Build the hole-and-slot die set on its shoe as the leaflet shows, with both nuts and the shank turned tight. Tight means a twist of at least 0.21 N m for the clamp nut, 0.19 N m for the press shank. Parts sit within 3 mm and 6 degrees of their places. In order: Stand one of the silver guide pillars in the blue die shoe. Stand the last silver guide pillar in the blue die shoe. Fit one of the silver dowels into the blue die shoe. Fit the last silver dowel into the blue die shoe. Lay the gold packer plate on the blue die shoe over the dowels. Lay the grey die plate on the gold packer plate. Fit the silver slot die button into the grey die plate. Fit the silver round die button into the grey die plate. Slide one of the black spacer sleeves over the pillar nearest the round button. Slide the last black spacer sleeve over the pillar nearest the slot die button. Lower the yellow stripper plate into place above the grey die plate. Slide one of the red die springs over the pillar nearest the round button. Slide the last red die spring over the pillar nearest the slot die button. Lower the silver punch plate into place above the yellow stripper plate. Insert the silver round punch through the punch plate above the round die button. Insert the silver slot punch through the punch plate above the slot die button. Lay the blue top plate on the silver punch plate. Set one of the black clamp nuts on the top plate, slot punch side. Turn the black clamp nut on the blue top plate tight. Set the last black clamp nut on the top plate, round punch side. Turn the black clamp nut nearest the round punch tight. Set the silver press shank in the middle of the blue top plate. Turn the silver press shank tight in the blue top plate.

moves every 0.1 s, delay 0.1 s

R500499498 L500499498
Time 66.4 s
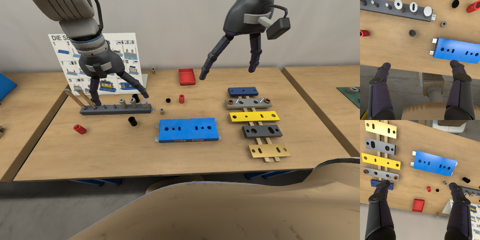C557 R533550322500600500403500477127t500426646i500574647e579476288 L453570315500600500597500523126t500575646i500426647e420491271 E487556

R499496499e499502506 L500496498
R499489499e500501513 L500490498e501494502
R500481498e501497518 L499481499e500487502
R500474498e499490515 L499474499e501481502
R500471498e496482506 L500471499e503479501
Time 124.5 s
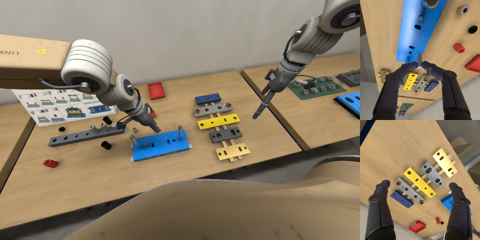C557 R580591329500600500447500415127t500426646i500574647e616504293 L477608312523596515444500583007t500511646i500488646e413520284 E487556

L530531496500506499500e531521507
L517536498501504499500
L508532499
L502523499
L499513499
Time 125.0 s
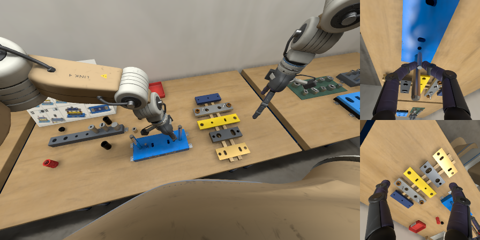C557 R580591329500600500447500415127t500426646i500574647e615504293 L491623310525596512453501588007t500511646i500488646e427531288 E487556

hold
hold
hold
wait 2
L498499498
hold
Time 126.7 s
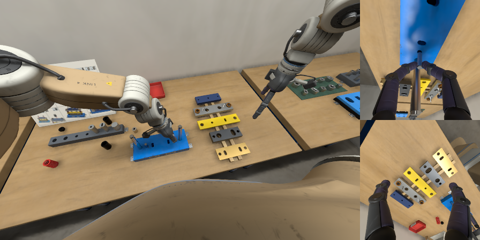C557 R580591329500600500447500415127t500426646i500574647e616504293 L491627310525596512452501588007t500511646i500488646e427534288 E487556

L499506499
L499504499
L499503499
L499501499
hold
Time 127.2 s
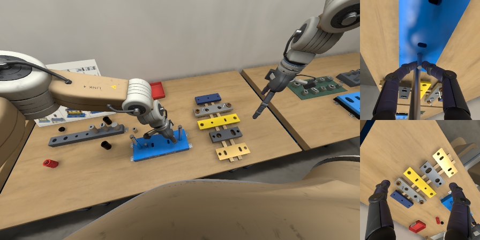C557 R580591329500600500447500415127t500426646i500574647e616504293 L491631310525596511453502588007t500511646i500488646e428537288 E487556

hold
L500504499
L500510499
L499511498
L499507498
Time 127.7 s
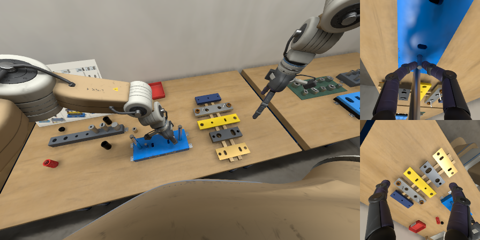C557 R580591329500600500447500415127t500426646i500574647e616504293 L491633311525596511452502588007t500511646i500488646e429538288 E487556

L499504499
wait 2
Lt500493498i500511496
Lt500498499i500504499
Lt500501500i500499500
Lt500503500i500497500
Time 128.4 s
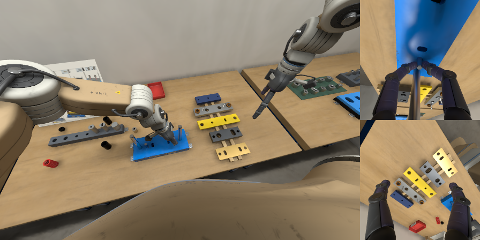C557 R580591329500600500447500415127t500426646i500574647e616504293 L491635311525596511452502588008t500512646i500487647e429540288 E487556

Lt500505500i500495500
Lt500508500i500493500
Lt500506500i500495500
hold
hold
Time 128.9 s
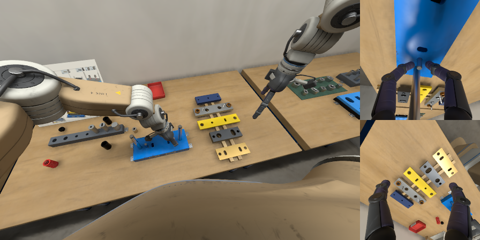C557 R580591329500600500447500415127t500426646i500574647e616504293 L491636311525596511452502588024t500520646i500480647e429540288 E487556

hold
L499492498
L499483498
L499470499
L499459499
L499453499
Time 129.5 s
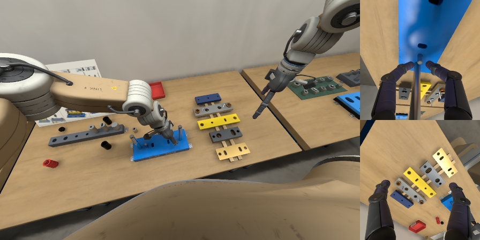C557 R580591329500600500447500415127t500426646i500574647e616504293 L491629310525596512453502588024t500520646i500480647e428536288 E487556

L499452498e496467497
L499456499e498470496
L500463499e499476496
L500474498e500483496
L499483499
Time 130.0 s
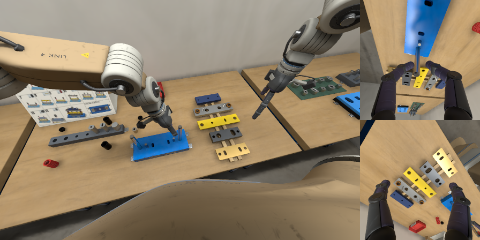C557 R580591329500600500447500415127t500426646i500574647e616504293 L491606311525596512452502588024t500520646i500480647e425519286 E487556

L499492499
hold
hold
hold
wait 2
B493507507
